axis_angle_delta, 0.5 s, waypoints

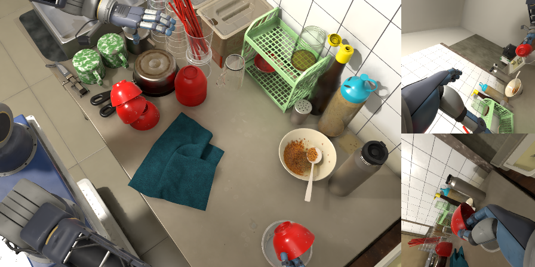R 622 -526 176, 21 95 23, 91 -10 -41, 0, tips 13 30 104, 17 40 104, 3 39 103, -10 40 102. L 654 49 359, 47 -49 -73, -34 66 -67, 81, tips 13 31 89, 18 -110 90, 3 -110 91, -10 -111 88. Camera 375 -510 1090, 26 35 -90, 81 -59 1

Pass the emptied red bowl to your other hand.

right position: 0.5 5.8 6.0; thumb: 0.0 2.4 -1.1; index: -0.1 -1.8 -1.1; middle: 0.0 -0.2 -0.1; ring: 0.0 -0.2 -0.1
left position: 0.5 -0.6 -0.8; thumb: 0.0 0.0 0.0; index: 0.0 0.0 0.0; middle: 0.0 0.0 0.0; ring: 0.0 0.1 0.0
